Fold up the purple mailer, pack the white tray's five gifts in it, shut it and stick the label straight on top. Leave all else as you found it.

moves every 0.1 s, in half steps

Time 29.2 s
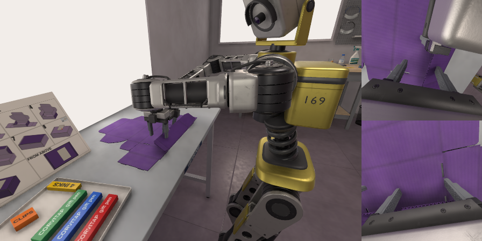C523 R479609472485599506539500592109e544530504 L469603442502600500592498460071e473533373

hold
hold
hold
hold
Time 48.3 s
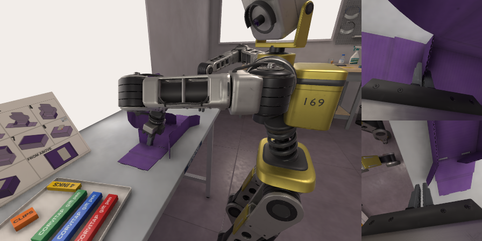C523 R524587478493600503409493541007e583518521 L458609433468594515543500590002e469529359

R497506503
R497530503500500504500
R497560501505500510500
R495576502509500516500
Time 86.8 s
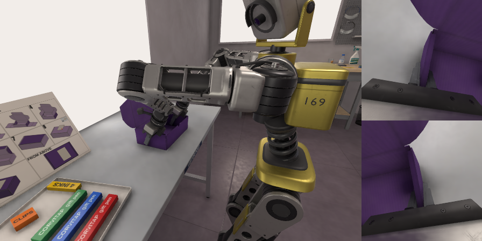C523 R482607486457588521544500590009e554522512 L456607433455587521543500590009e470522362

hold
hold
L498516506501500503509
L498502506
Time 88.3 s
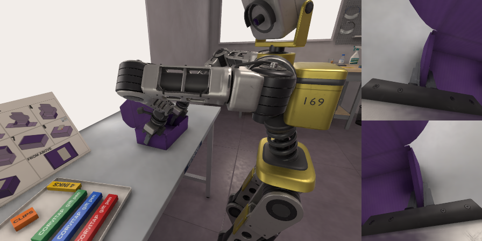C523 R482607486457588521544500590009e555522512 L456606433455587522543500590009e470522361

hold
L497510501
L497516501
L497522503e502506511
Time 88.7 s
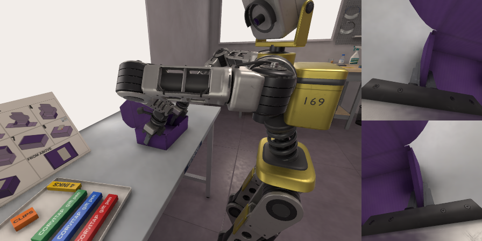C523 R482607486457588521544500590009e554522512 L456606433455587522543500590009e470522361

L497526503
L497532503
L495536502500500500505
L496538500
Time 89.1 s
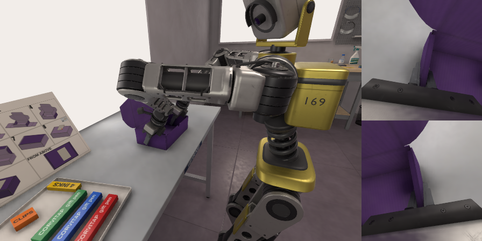C523 R482607486457588521544500590009e554522512 L456607433455587522543500590009e470521362

L497538501
hold
hold
L495536502
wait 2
R492522503500500504517 L495526502500500500517
R490508505500500504521 L497514503500500500521
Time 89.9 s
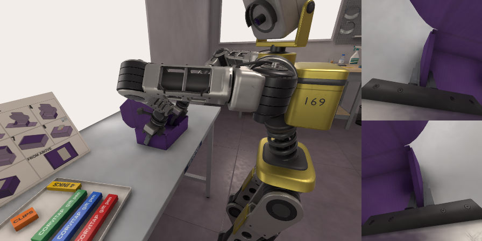C523 R482607485457588521544500590017e554522512 L456607433456587521543500590017e470522361

R497480503499500497500 L504484501498500495500
R507446498495500490500 L513450494494500489500
R528410487489500479500 L527416485488500480500e505440482
R545398483486496469508 L539404472486502471500e506436472
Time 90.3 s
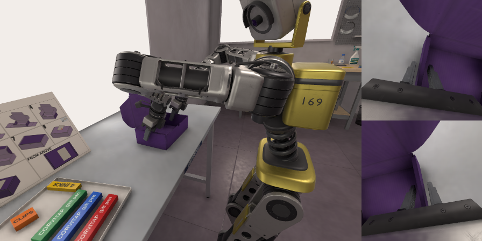C523 R485596485465592517544500590030e558515513 L459597432464592517543500590030e470514359

R554414493487484467500 L528424449485514473500
R561436509490470470510 L509454420485526479505
R568454524495458474500e561482519 L491480391486538486500
R572464534496450477511e564488518 L480494374488548491503
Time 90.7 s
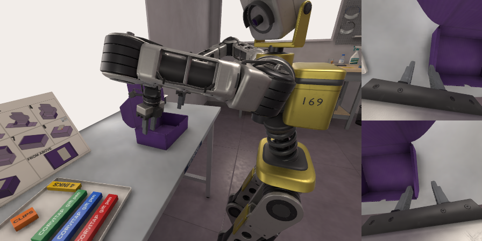C523 R496582485482598507529499596048e568508515 L462585419480597512555501583035e471508341

R574468535498446478500 L477502365490550494500
R572470536498448478505 L475506364490550494503
R558476529498460482500 L475506364490550494500e544520382
R540484520498472489500 L475504364491552496503e553520392
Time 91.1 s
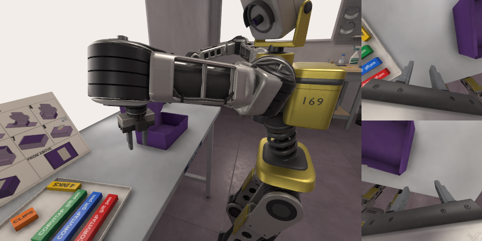C523 R512574494497600501489499599064e580508518 L456585387490599510585504553041e478511314

R520494510498486493500 L475502364491552496500
L475504364490550494503
L473506363490550494500
L475504366489550496503
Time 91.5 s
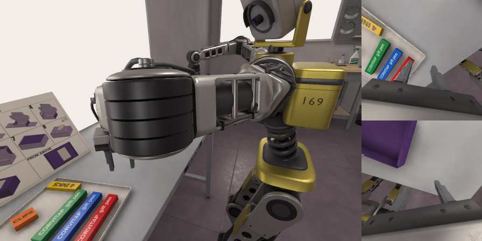C523 R515573495500600500482500598064e582508519 L451585358496600507599503517047e491518294

L475506370489548496500
L476516379491544496500
L483542412493532497500
L490560449494518498500
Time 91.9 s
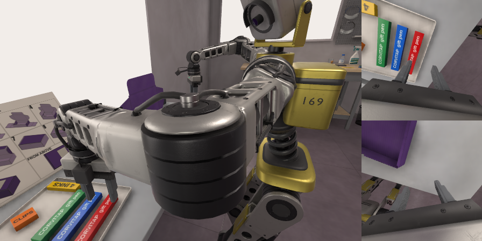C523 R515573495500600500483500598064e582508519 L446588335499600502599501487050e500524286

L496544477496508499500
L498516493
L501502498499500502500
L500502500
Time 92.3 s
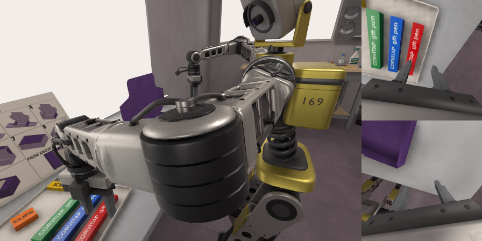C523 R515573495500600500483500598064e582508519 L446595330500600500598500481050e500525286

R500500500
hold
L500500500
R503500499
R505498498 L503498499
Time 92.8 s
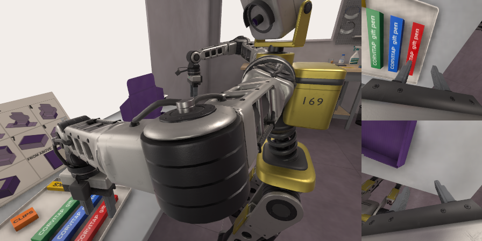C523 R515573495500600500483500598064e582508519 L446595330500600500598500482050e500525286

hold
hold
L500500500
hold
B501500500
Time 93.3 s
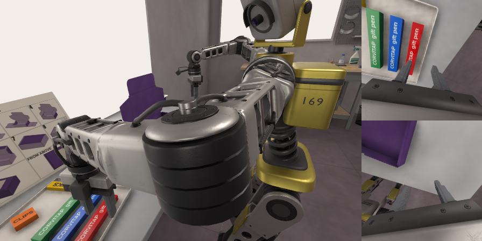C523 R515573495500600500483500598064e583508519 L446595330500600500598500482050e500525286

B508500498
B517500494
B521500492
B515500495
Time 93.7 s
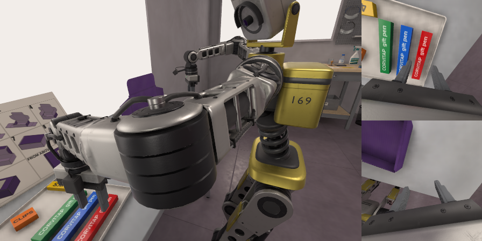C523 R511573499500600500484500599064e579508521 L438595336500600500598500480050e494525289

hold
hold
hold
hold
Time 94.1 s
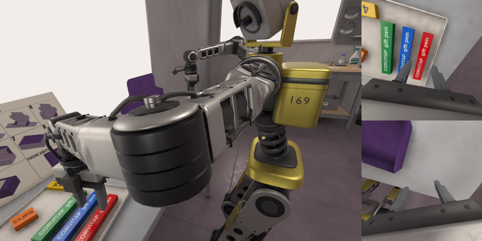C523 R511573499500600500484500599064e578508522 L439595336500600500598500480050e492525290

hold
hold
L501524498500502500492
L499550497
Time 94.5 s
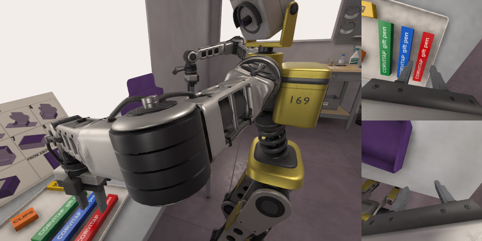C523 R511573499500600500484500599064e578508522 L439599335500600500598500479042e492525290

L499560497
L498554499
L500536500
L500516500
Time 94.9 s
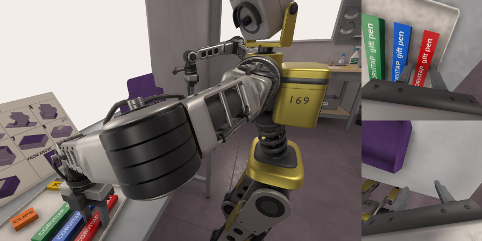C523 R511573499500600500484500599064e578508522 L438608335500600500598500479042e489526292

hold
hold
L500500500500500500479
hold
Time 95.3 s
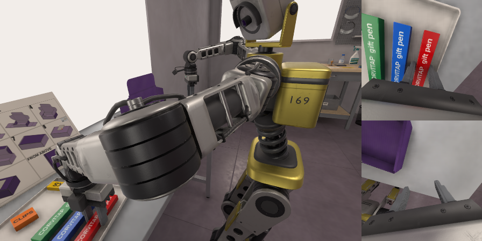C523 R511573499500600500484500599064e578508522 L438609335500600500598500479029e489526292

hold
hold
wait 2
L500480500500500500490
L500456500
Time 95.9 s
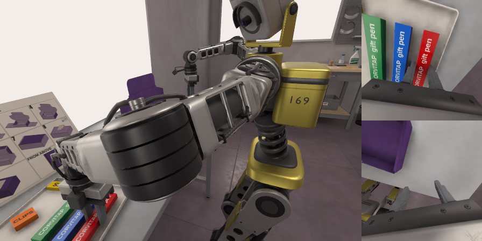C523 R511573499500600500484500599064e578508522 L438606335500600500598500479029e490526292

L501426503
L502406507
L507414531500502500500
L514436559500504500500
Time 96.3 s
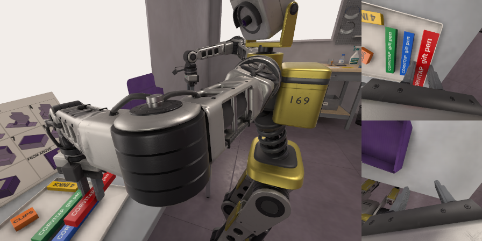C523 R511573499500600500484500599064e578508522 L440588340499600500598501478029e492524290

L519464591501506503500
L524486614503506503500
L529498625500506504500
L529500629502506505500e436474572
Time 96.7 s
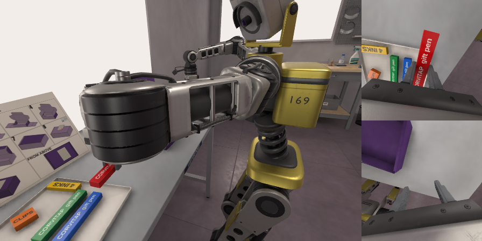C523 R511573499500600500484500599064e578508522 L444585361497600501597503474029e482520299

L529500629503508503500e439470581
L529498629503508503500
L530498627502506505500
L531498630502506505500
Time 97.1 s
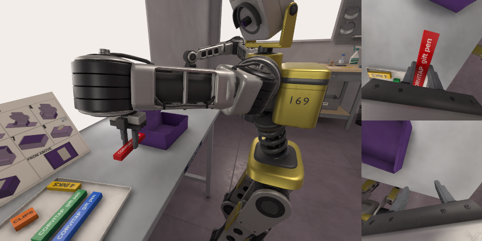C523 R511573499500600500484500599064e578508522 L452585393493600502595507469029e469515319

L529500629502508505500e462486616
L529498629503508503500e472488622
L529498629503506503500e483494622
L529498629502506505500e494498622
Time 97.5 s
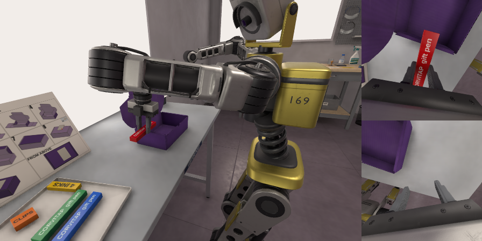C523 R511573499500600500484500599064e578508522 L457584418491600503593510465029e462513346

L529498629504508506500e504502622
L529498629504508506500e515506622
L526498626502506505500e526508617
L527498620502506505500e534512612
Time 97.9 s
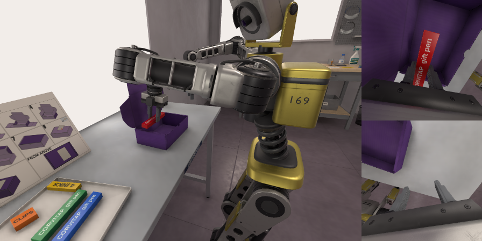C523 R511573499500600500484500599064e578508522 L465584449487599505590514460029e465514373

L522498594503506503500e533512588
L512498563
L502500529502502501500
L497500507
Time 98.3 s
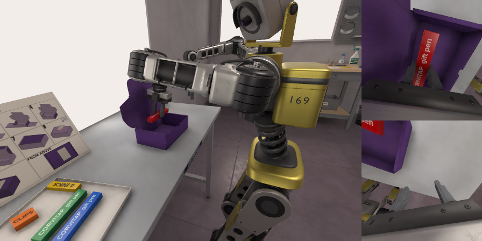C523 R511573499500600500484500599064e578508522 L467584461486599507589515457029e471516386

hold
hold
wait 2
L497512501
L495528502
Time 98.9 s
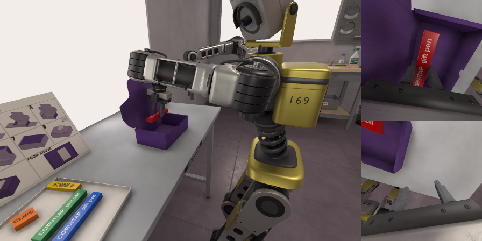C523 R511573499500600500484500599064e578508522 L467585461486599507589515457029e471517386

L492550503
L490566503
L490574505
L490572505e508534514
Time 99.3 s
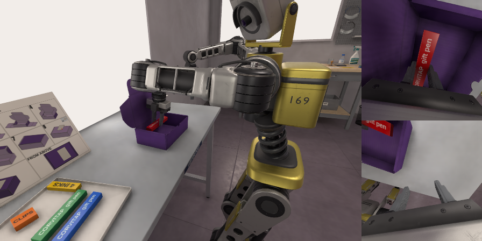C523 R511573499500600500484500599064e578508522 L465598462486599506589515457029e471525388

L492556503e508526514
L493536502
L497522501
L497512501499500502515
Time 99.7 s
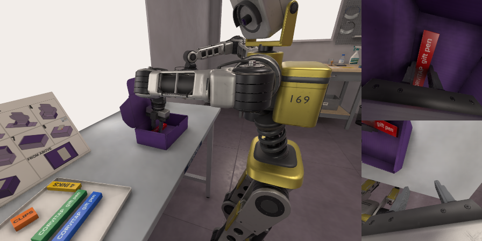C523 R511573499500600500484500599064e578507522 L464607462486599507589515457029e473530390

L500506500499500502509
L500500500500500500500
L500500500
hold
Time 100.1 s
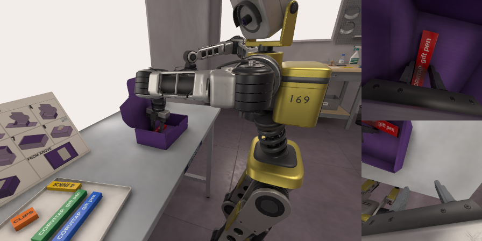C523 R511573499500600500484500599064e578507522 L463608462486599507589516457038e473530391

hold
hold
hold
L503478499
L508452497
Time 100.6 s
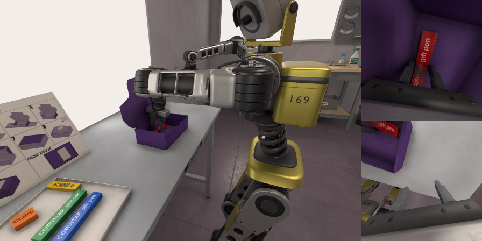C523 R511573499500600500484500599064e578507522 L464605462486599507589516457038e473529390

L511420494
L512402485
L499416457501498498500e478442451
L485446421499496497504e470450422
